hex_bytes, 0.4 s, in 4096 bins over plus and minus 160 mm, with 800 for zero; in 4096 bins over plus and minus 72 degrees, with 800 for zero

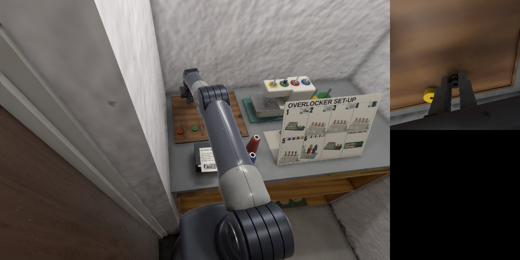R -28 784 778, -6 96 27, -98 0 -19, 14. Base. Head -7 54. Camera 817, 0 81 59, 100 0 0

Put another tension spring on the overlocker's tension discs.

7DF5A44D38047FF806FF9800800800800800
